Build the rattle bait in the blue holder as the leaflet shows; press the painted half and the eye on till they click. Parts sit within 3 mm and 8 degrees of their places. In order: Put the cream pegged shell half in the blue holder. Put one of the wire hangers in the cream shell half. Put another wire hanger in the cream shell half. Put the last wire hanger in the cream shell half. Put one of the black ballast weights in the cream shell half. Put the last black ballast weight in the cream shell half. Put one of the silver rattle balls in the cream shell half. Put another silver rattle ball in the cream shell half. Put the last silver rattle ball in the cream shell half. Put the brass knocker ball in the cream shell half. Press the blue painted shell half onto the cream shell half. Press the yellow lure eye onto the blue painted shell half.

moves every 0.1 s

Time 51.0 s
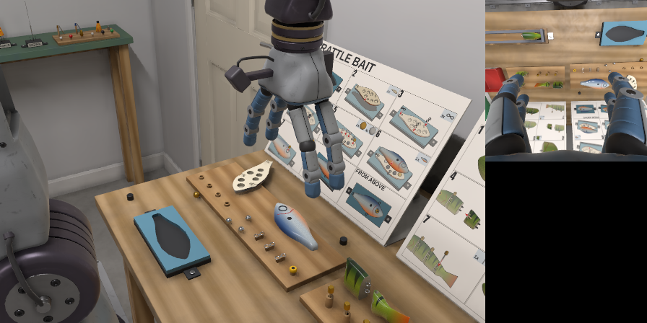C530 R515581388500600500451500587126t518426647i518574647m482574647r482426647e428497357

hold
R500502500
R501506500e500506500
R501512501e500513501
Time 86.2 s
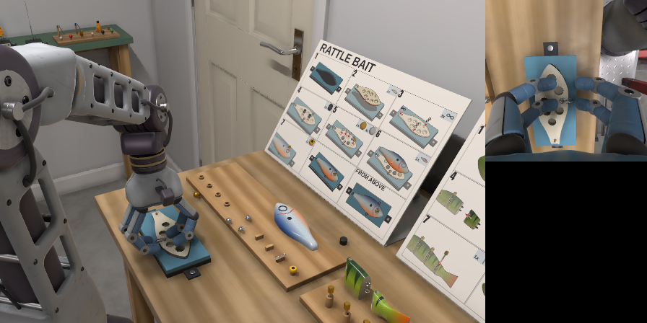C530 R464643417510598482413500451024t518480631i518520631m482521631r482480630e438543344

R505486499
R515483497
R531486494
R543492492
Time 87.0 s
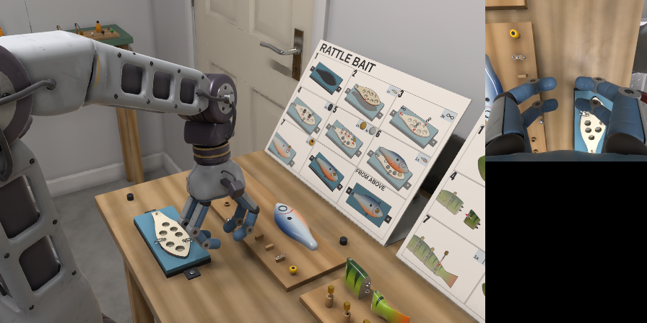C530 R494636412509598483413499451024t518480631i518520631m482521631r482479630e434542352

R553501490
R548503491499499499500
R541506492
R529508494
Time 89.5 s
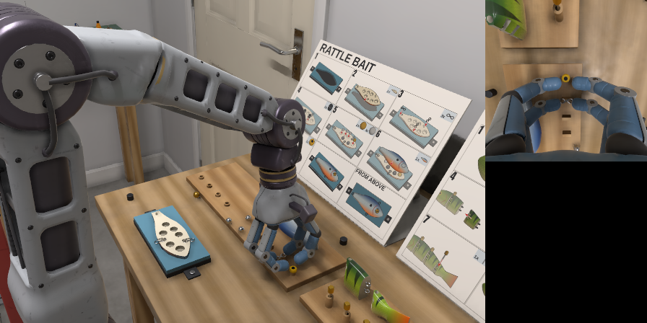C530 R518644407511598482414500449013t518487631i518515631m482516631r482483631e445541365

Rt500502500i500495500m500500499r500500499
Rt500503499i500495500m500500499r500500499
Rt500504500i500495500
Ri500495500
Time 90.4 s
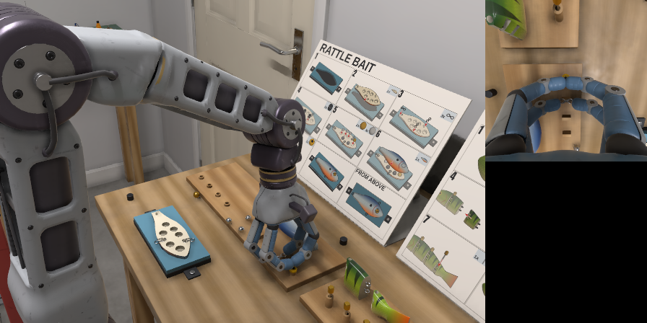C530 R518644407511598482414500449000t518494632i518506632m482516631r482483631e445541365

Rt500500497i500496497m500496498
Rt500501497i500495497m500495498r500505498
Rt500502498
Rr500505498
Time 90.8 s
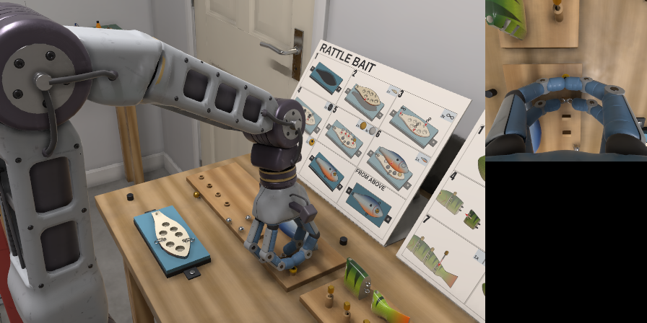C530 R518644407511598482414500449000t518492630i518505630m482516631r482483631e445541365

hold
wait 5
R500496500500501500500
R499488500500503500500
R494484503500507500500
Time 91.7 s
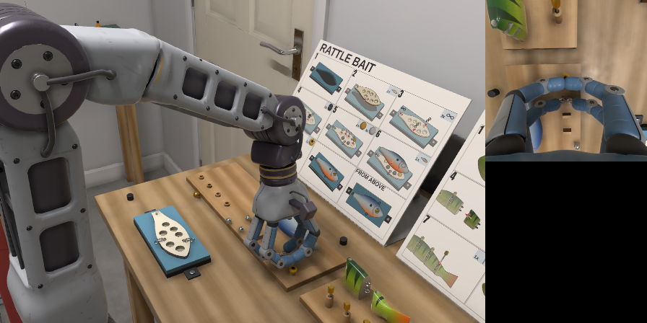C530 R518641407511598482413501451000t518492630i518505630m482516631r482483631e444541364

R485485508500513500500
R478489512500517500500
R475494514500518500500
R473498514500518501500
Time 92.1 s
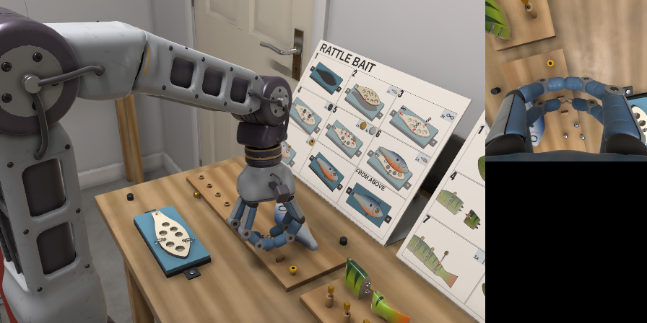C530 R509636411507598480404501472000t518492630i518505630m482516631r482483631e442541362

R473500514500518501500
R473500514500518500500
R473500514501518500500
R473500514501518501500
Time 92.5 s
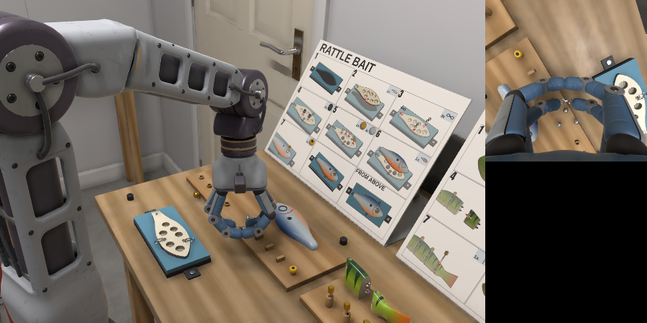C530 R497636417502598479400501499000t518492630i518505630m482516631r482483631e441541361

R474500514500518501500
R474500514500518501500
R473500514500518501500
R473500514501518501500
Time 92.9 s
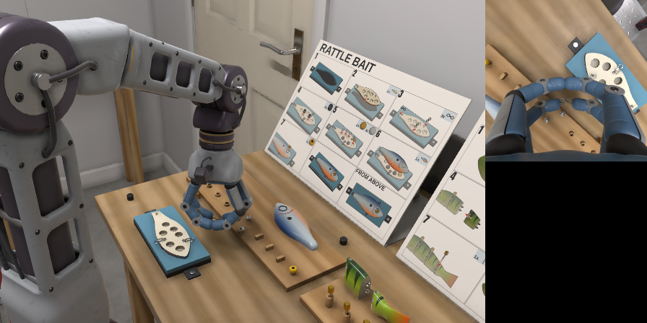C530 R485636424495598479403501526000t518492630i518505630m482516631r482483631e442541361

R474500514501518500500
R474500514500518500500
R473500514500518501500
R473500514500518501500
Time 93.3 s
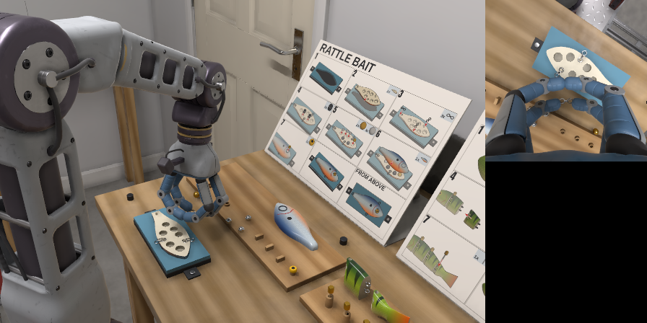C530 R473636430490598482414501551000t518492630i518505630m482516631r482483631e442541361

R473500513501518501500
R474500513501518501500
R473500513500518500500
R473503514500518500500
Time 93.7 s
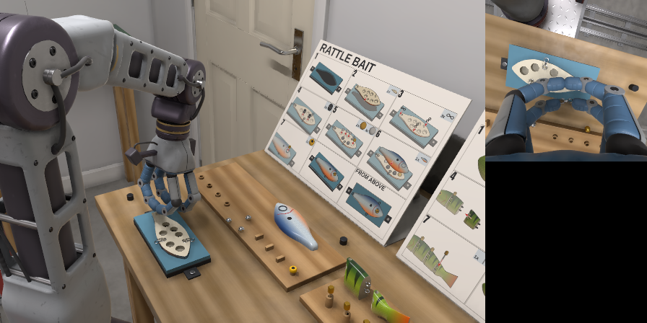C530 R461636436486598485431501573000t518492630i518505630m482516631r482483631e442541361

R474506513501518501500
R480508510500515501500
R490510506500510501500
R497509503501506500500
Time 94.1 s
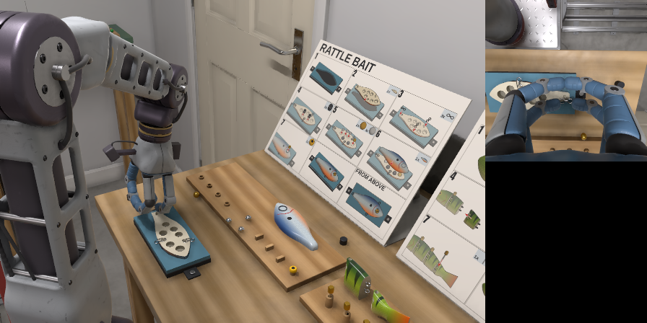C530 R453639440483598488448501586000t518492630i518505630m482516631r482483631e443541363

R499505501
R499502500
hold
hold
R500500500
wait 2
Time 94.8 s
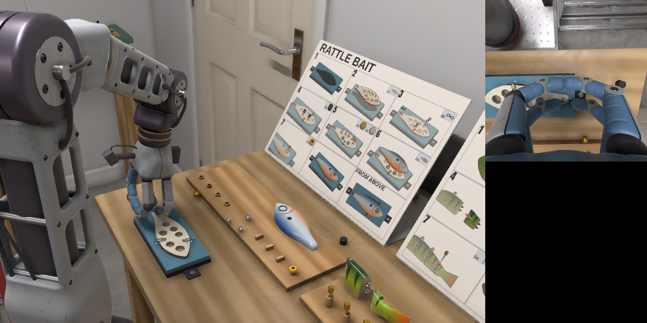C530 R453641440483598490450500587000t518492630i518505630m482516631r482483631e443541363

R500503501
R500505501
R500504501
R500503500
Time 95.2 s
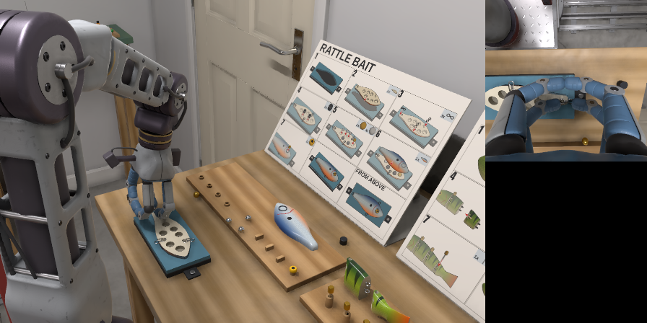C530 R453643441483598490450500587000t518492630i518505630m482516631r482483631e443541364

R500502500
hold
hold
hold
Rt500498500i500501500m500497499r500503499
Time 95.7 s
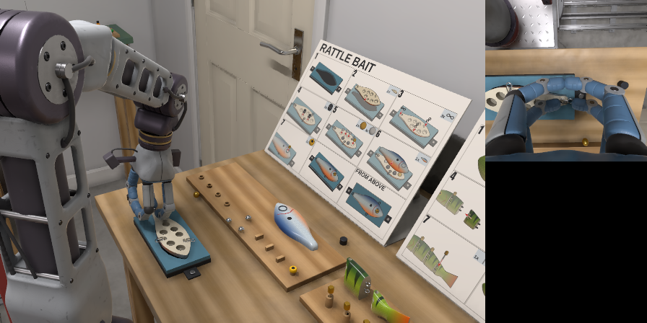C530 R453643441483598490450500587000t518492630i518505630m482516631r482483631e443541364

Rt500493500i500509500m500501499r500500499
Rt500489501i500514501m500503500r500498500
Ri500513500r500497500
Rt500495500i500508500
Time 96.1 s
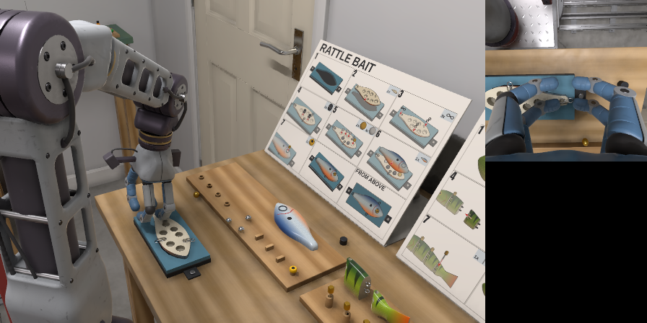C530 R453643441483598490450500587019t518482631i518517631m482518631r482482630e443541364

Rm500501500
hold
R499498501500499501500r500498501
R497492503500498501500
